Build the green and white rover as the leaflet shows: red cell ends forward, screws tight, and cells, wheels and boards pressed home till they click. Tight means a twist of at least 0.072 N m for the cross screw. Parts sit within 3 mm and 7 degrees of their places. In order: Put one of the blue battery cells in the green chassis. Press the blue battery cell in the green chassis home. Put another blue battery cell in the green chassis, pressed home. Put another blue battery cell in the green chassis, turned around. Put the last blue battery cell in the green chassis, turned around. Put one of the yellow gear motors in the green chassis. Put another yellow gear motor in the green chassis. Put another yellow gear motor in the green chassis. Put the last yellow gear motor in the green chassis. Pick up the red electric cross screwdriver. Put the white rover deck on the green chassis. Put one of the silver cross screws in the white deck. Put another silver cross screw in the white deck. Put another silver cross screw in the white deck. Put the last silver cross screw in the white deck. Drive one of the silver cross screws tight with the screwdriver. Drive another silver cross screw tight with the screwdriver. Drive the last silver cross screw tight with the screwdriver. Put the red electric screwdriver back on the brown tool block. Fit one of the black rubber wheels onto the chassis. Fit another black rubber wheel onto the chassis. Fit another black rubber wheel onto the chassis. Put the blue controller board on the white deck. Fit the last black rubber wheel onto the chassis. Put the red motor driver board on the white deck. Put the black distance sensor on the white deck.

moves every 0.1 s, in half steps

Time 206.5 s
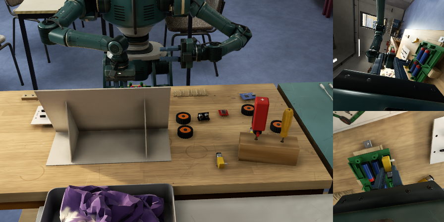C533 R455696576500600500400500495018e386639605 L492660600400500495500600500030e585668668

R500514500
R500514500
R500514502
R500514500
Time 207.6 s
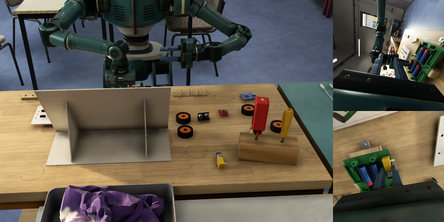C533 R455700576500600500400500495018e386641606 L492660600400500495500600500030e585668668

R500502500500500500515
R500502500500500500509
hold
hold
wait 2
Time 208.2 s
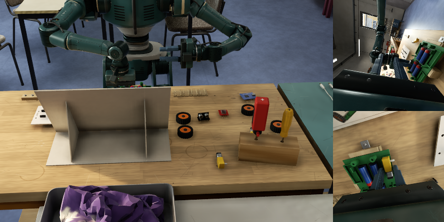C533 R455701576500600500400500495027e386641606 L492660600400500495500600500030e585668668

R500492500
R500482500
R498472502
R493464505
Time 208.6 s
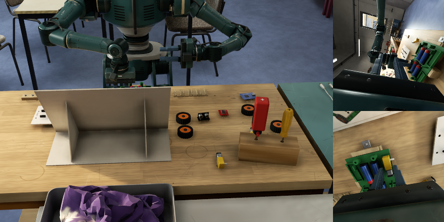C533 R455697576500600500400500495027e386640606 L492660600400500495500600500030e585668668

R479456515
R468456523500502500500
R465470526500516500500
R467488527500530500500
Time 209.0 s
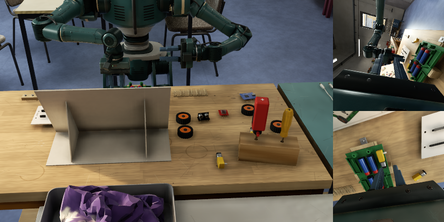C533 R449689580500600499400500499027e379636607 L492660600400500495500600500030e585668668

R467500529500536500500
R462504530502536500500
R460506531502536500500
R460504531500538500504
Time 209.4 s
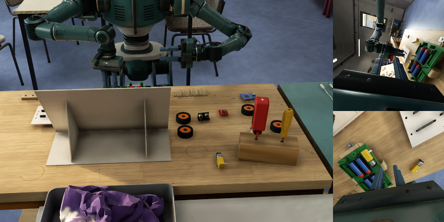C533 R441689586500600500403500526027e370636611 L492660600400500495500600500030e585668668

R464504532500538500500
R464504532500538500497
R463506534502536500500
R463506534502536500500e461496526
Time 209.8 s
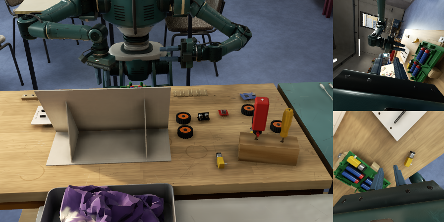C533 R434690593500600500414500551028e362637616 L492660600400500495500600500030e585668668

R462506534500538500500
R462506532500538500500
R464508530500538500500
R468512529502536500505
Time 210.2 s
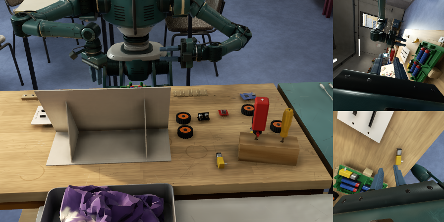C533 R426692600500600499431500572028e354637622 L492660600400500495500600500030e585668668

R473520526502534500500
R474526522500528500500
R479538517500516500497
R483550513500506500500
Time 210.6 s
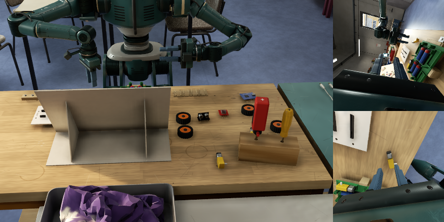C533 R420697604500600500447500585032e349639628 L492660600400500495500600500030e585668668

R491548506
R497540504
R500534500
R500530500
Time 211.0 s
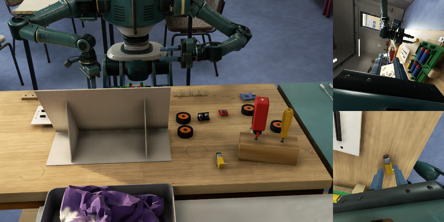C533 R419706605500600500447500585030e348643629 L492660600400500495500600500030e585668668

R500522502
R500514500
R502508500
hold
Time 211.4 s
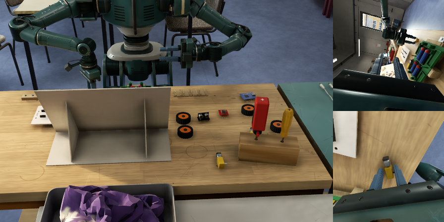C533 R419710606500600500447500585030e348645629 L492660600400500495500600500030e585668668

hold
hold
R500500500500500500493
hold
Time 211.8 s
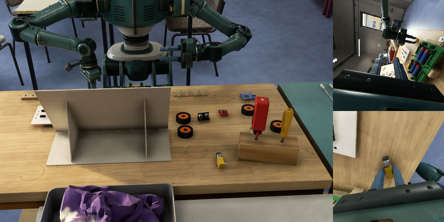C533 R419710606500600500447500585023e349645629 L492660600400500495500600500030e585668668

R500500500500500500493
hold
R500500500500500500493
hold
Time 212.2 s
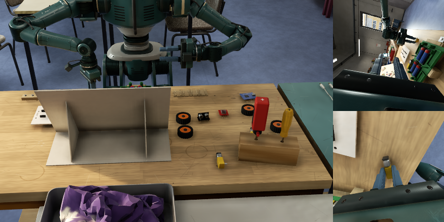C533 R419710606500600500447500585018e349645629 L492660600400500495500600500030e585668668

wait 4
R500492500
R500484500
R500472500
R502462498
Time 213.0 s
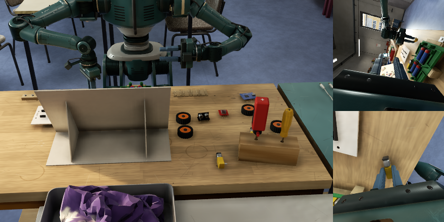C533 R419707606500600500447500585018e348644629 L492660600400500495500600500030e585668668

R508450499
R518446501498498498500
R523456498494492487500
R523468494488486476500e482486521
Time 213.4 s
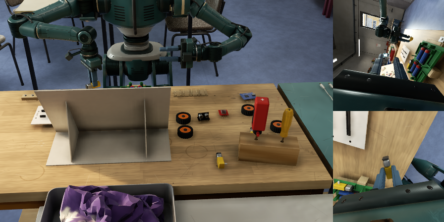C533 R423697605504600498445504583018e348640628 L492660600400500495500600500030e585668668

R523476494485484471500
R527478495485484471500
R531478495485484471500
R533476496485484471500
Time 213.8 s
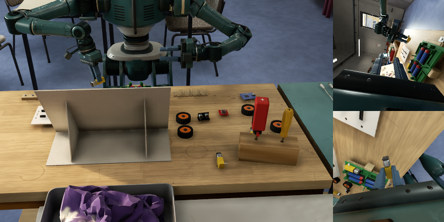C533 R428692604525596489439525575018e343639634 L492660600400500495500600500030e585668668

R535476498485482469500
R535476498485482469500
R535474498485484471500
R535474498485484471500
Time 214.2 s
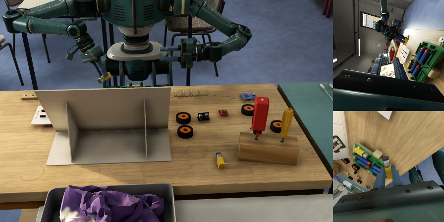C533 R436687604547587483438546563018e340640640 L492660600400500495500600500030e585668668

R533476498485484471500
R533476500485484471500
R535474500485482469500 L496500501
R535472500485482469500 L489500502e491514496
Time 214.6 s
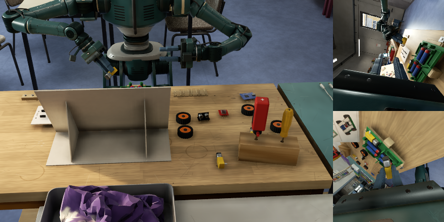C533 R443681604566573481442565550018e337641644 L492660600400500495500600500030e585668668

R533472500485484471500 L479500502e487522494
R533474500485484471500 L475500502e485522493
R533474500485482471500 L475500504e485518493
R533474500485482471500 L475502504e485516493
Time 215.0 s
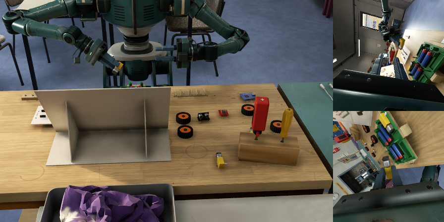C533 R450676604582555484453581535018e337643645 L487660601400500495500600500030e582672667

R532472502485484471500 L475502504e485518493
R532472502485484469500 L475498504e485516493
R530472501485484469500 L475498506
R530474503485484471500 L477500506
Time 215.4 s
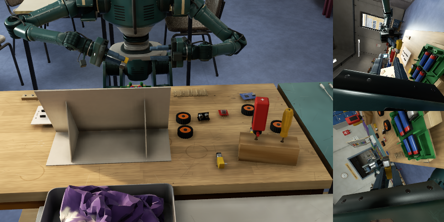C533 R457670604593534489468593521018e339648645 L482660602400500495500600500030e579675665

R530472503485484471500 L477500504
R530472503485482471500 L475500504
R528472503485482471500 L473500505
R528472503485484471500 L475500506
